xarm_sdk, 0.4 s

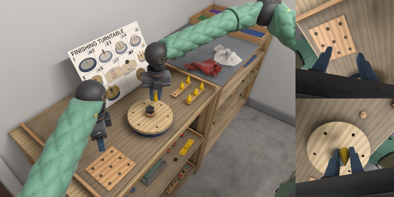R 709 106 127, 0 0 -100, -50 -86 0, 21. L 643 402 133, 0 1 -100, 93 -36 0, 55. Camera 162 564 761, 59 -45 -67, -61 -80 0
right.set_servo_cartesian([708.6, 106.2, 126.6, 179.7, 0.0, -30.3])
right.set_gripper_position(159)
left.set_servo_cartesian([642.5, 402.0, 133.4, -179.8, -0.5, 69.1])
left.set_gripper_position(426)

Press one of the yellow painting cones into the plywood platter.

right.set_servo_cartesian([680.9, 200.1, 131.0, 179.9, 0.1, -30.2])
right.set_gripper_position(2)
left.set_servo_cartesian([642.3, 402.5, 133.1, -179.8, -0.5, 69.1])
